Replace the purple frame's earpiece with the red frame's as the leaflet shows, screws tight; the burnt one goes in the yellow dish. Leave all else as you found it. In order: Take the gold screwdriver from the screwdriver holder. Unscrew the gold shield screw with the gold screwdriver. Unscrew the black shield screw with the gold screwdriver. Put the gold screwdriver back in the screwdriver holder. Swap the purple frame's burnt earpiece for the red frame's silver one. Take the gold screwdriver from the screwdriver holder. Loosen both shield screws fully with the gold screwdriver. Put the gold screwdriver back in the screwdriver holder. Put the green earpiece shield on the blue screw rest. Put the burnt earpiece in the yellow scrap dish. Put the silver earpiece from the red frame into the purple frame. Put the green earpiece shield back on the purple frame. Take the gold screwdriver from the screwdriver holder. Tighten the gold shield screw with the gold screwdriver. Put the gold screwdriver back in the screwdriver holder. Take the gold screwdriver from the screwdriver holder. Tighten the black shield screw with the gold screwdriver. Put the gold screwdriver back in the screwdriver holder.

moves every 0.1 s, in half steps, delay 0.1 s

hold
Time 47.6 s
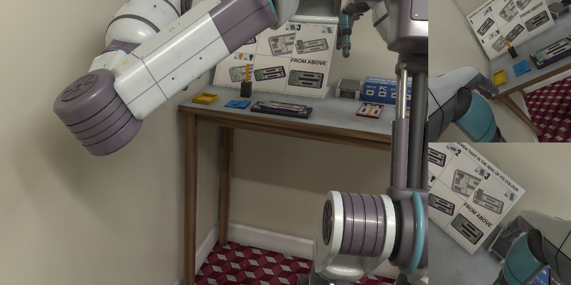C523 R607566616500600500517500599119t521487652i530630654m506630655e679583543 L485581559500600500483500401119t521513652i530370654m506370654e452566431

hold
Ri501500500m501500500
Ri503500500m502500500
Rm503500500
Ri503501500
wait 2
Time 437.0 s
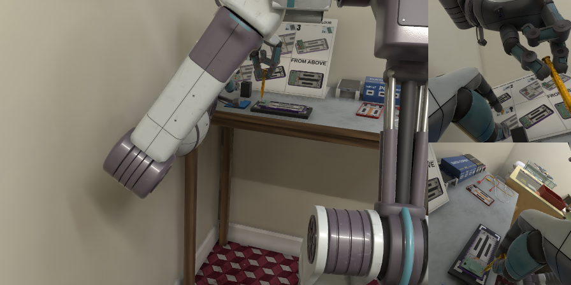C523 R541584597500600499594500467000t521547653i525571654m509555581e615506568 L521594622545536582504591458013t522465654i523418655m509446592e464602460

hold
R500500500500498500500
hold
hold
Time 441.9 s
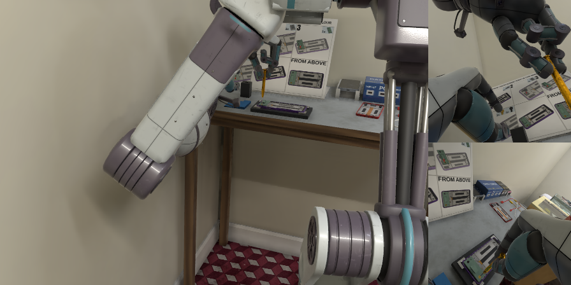C523 R541584596509600504599491505000t522548653i525570655m509556579e612501567 L521594622545536582504591458013t522465654i523418655m509446592e464602460

hold
hold
R500504500499496502500e509514501
R500506500499490502500e513518502
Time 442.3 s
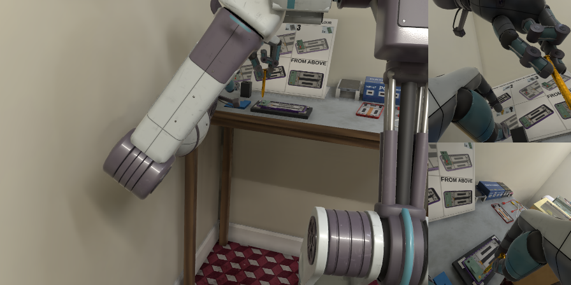C523 R541584596509600504599491507000t522548653i525570655m509556579e612500567 L521594622545536582504591458013t522465654i523418655m509446592e464602460

R500506500500484500500e513516502
R498506499500478500500e515514503
R498506499500474500500e519516504
R500506500500472500500e524518504
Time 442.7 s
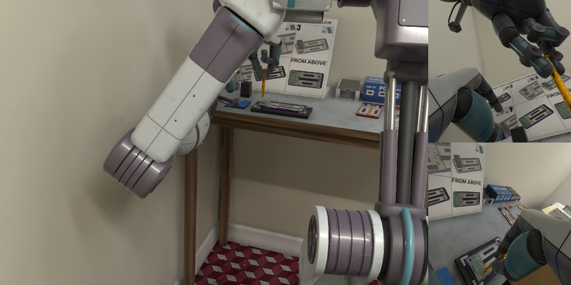C523 R541584596508600505597491520000t522548653i525570655m509556579e615503568 L521594622545536582504591458013t522465654i523418655m509446592e464602460

R500506500500472500500e525518503
R500506500502470501500e527520504
R500506500502470501500e529520503
R501506498500470500500e529524503
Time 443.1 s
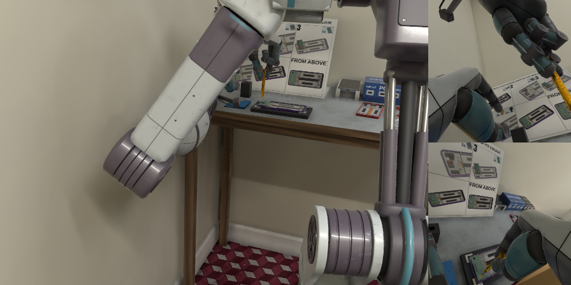C523 R541584597507600507591491541000t522548653i525570655m509556579e620506568 L521594622545536582504591458013t522465654i523418655m509446592e464602460

R500504500500472500500e528520502
R502504501500472500500t502509497i501489496
R500502500500470500500e530510502
R500502500500470500500e534524500
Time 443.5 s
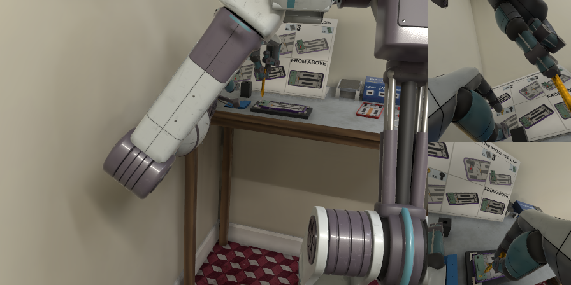C523 R541584597506600508580491559000t522550652i525568654m509556579e626509569 L521594622545536582504591458013t522465654i523418655m509446592e464602460

R501504498499474502500
R501504498500476503500e529516501
R500504500502482501500e524524500
R500502500500488500500e516524499
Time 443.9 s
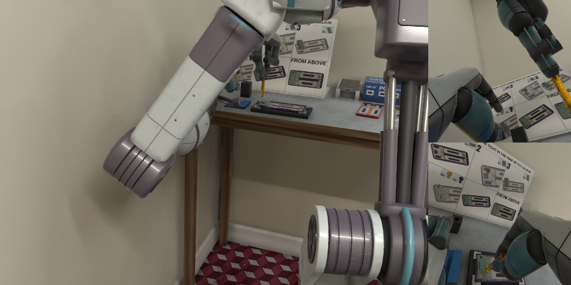C523 R542584597503600509567491573000t522550652i525567654m509556579e632512569 L521595622545536582504591458013t522465654i523418655m509446592e464602460

R500502500500492500500
hold
hold
R500504500500496500500
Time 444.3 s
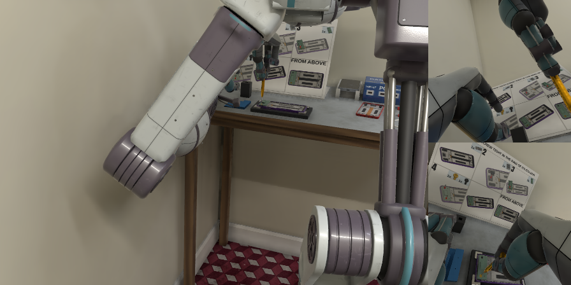C523 R541584597503600509564491577000t522550652i525567654m509556579e635515569 L521594622545536582504591458013t522465654i523418655m509446592e464602460

R500504500500490500500
R500504500500484500500e520516499
R502504501500480500500e528530498
R502504501499476502500
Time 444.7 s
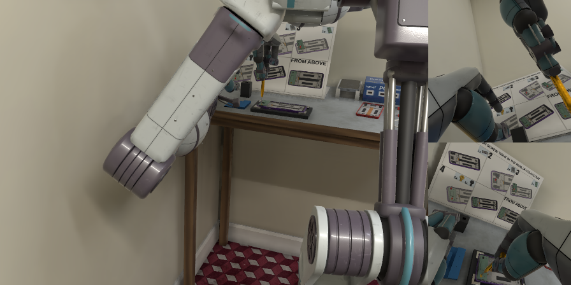C523 R541584596502600510557491582000t522550652i525567654m509556579e637516569 L521595622545536582504591458013t522465654i523418655m509446592e464602460

R502504501499472502500
R500504500500470500500e530472502
R500504500500470500500
R500504500500470500500
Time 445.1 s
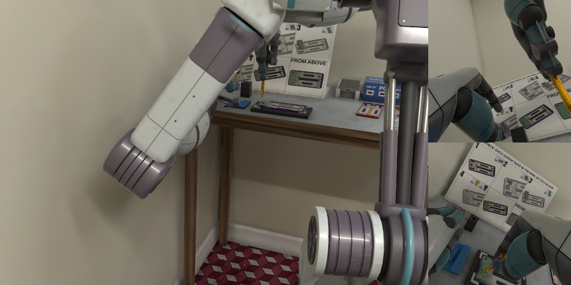C523 R542584597500600510539491592000t522550652i525567654m509556579e643514569 L521594622545536582504591458013t522465654i523418655m509446592e464602460

R502504501499470502500
R503504502499472502500
R502504501499472502500
R502504501499470502500
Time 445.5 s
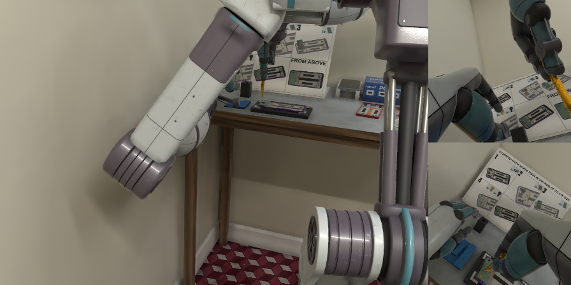C523 R542584597498600510518491598000t522550652i525567654m509556579e650510569 L521594622545536582504591458013t522465654i523418655m509446592e464602460

R500504500499470502500e542508493
R502506501500470500500
R500506500500470500500
R502506501499470502500
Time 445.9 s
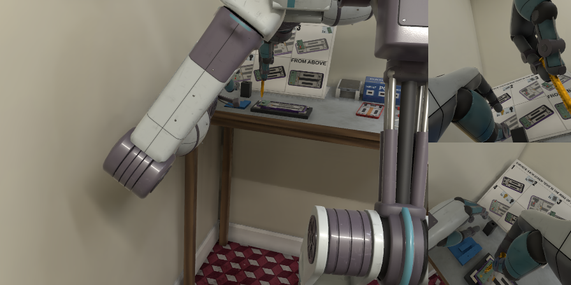C523 R542584597497600509496491599000t522550652i525567654m509556579e657510568 L521594622545536582504591458013t522465654i523418655m509446592e464602460

R502506501499470502500
R500506503499472502500
R499506502499472502500
R502506501499470502500
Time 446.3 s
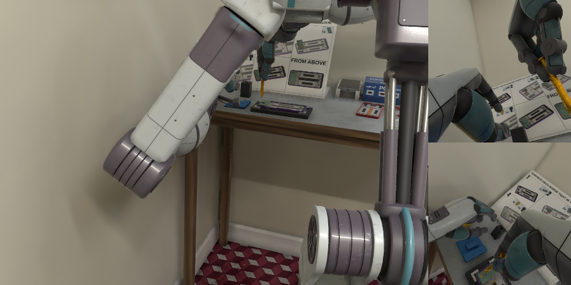C523 R541584597495600508475491596000t522550652i525567654m509556579e664508566 L521594622545536582504591458013t522465654i523418655m509446592e464602460

R502506501499470502500
R502506501499472502500
R500506503499476502500
R499506502499482502500
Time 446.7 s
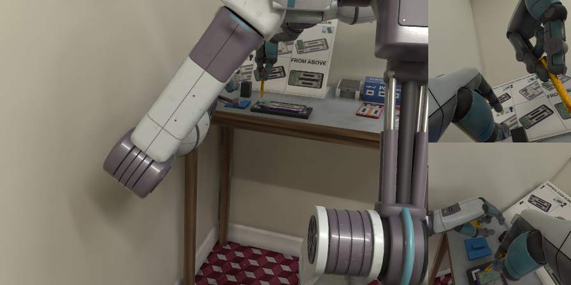C523 R542584597493600507455491589000t522550652i525567654m509556579e670506565 L521594622545536582504591458013t522465654i523418655m509446592e464602460

R502506501500488500500
R502506501
R500506500497498500500
hold
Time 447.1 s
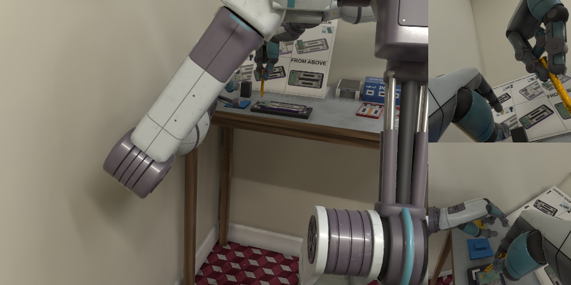C523 R542584597492599506448490585000t522550652i525567654m509556579e672505564 L521594622545536582504591458013t522465654i523418655m509446592e464602460

R500506500500500500500
hold
hold
R502504501
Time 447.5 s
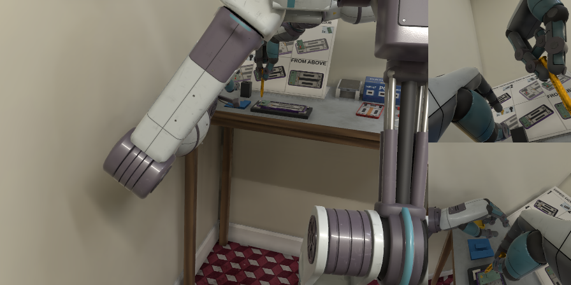C523 R541584597492599506448490585000t522550652i525567654m509556579e672505564 L521594622545536582504591458013t522465654i523418655m509446592e464602460

R502502501
R500500500
hold
R498498499
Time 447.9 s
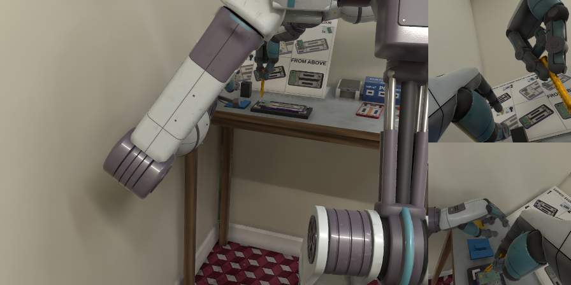C523 R542584597492599506448491585000t522550652i525567654m509556579e673505564 L521594622545536582504591458013t522465654i523418655m509446592e464602460

hold
hold
hold
R500496500
R500494500
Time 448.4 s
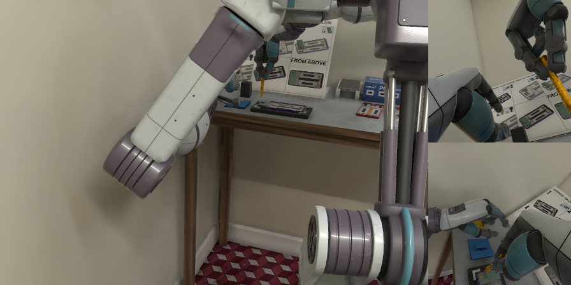C523 R541584597492600506448491585000t522550652i525567654m509556579e673505564 L521594622545536582504591458013t522465654i523418655m509446592e464602460

R500494500500508500500
R500496500500520500500
R499498502500530500500
R499498502498540499500
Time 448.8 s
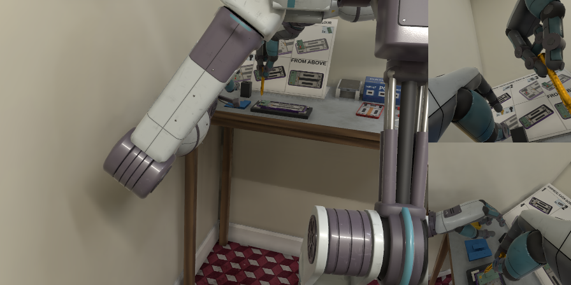C523 R542583597492599506457491590000t522550652i525567654m509556579e671505565 L521594622545536582504591458013t522465654i523418655m509446592e464602460

R497498500498552499500
R496498499501564498500
R496498499502576497500
R496498499501584498500
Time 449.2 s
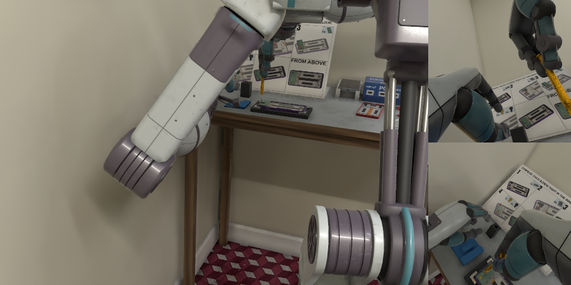C523 R542582597496600508504492600000t522550652i525567654m509556579e657510568 L521594622544536582504591458013t522465654i523418655m509446592e464602460

R496500499500588497500
R496502499501588496500
R496500499501588496500e395534500
R496500499501588496500e395476500
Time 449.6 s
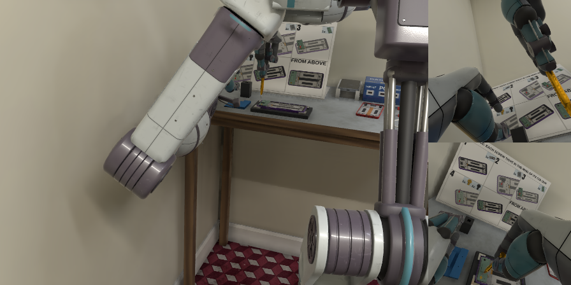C523 R541582597500600509557493582000t522550652i525567654m509556579e641516569 L521594622544536582504591458013t522465654i523418655m509446592e464602460

R497500500499588494500e393422499
R496496502501590496500e397412494
R497500500500590497500e410436489
R498498503498588499500e424456486
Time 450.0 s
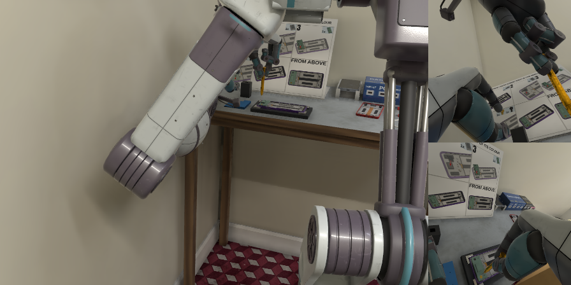C523 R541583597507600506597492522000t522550652i525567654m509556579e616503568 L521595622544536582504591458013t522465654i523418655m509446592e464602460

R499496504498588499500e439472486
R499498504498590499500e452490488
R499498504497590500500e469506493
R499498504497588500500
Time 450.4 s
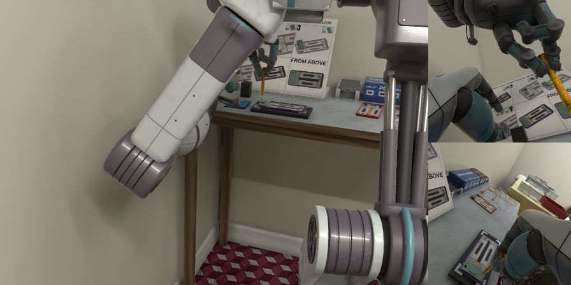C523 R541583597509600501593491465000t522550652i525567654m509556579e608500566 L521595622544536582504591458013t522465654i523418655m509446592e464602460

R499500504497588500500
R500502503497588500500e524554507
R502500504500588500500e545552509
R505502503500588500500
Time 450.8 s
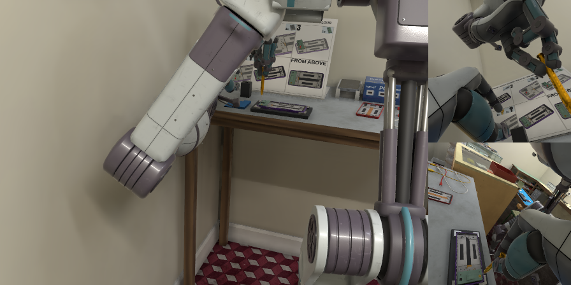C523 R540583597508600494553491416000t522550653i525567654m509556579e608507566 L521595622545536582504591458013t522465654i523418655m509446592e464602460

R505498503499588502500
R505500503498590503500
R505500503498590503500
R503500502498588503500e617538504
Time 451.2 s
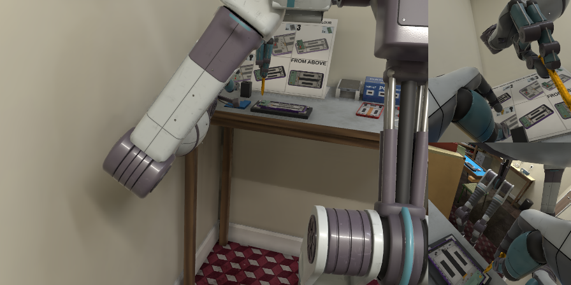C523 R541583598504600491491491401000t522550653i525567654m509556579e623514568 L521594622545536582504591458013t522465654i523418655m509446592e464602460

R503500502500588503500
R504500501500590503500e629526490
R504494501499590504500
R504498498499588504500
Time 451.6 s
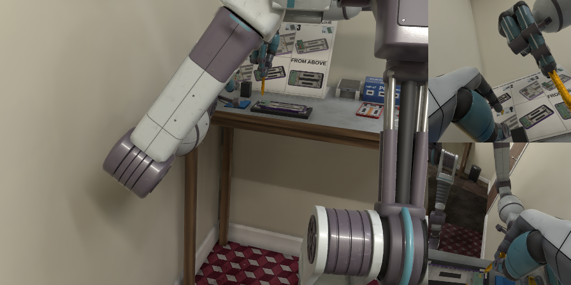C523 R541583598499600491432493427000t522550653i525567654m509556579e647519568 L521594622545536582504591458013t522465654i523418655m509446592e464602460

R503498500501580506500
R502496501501570506500
R503498500501558506500t501508498i502489496
R503498500502548504500
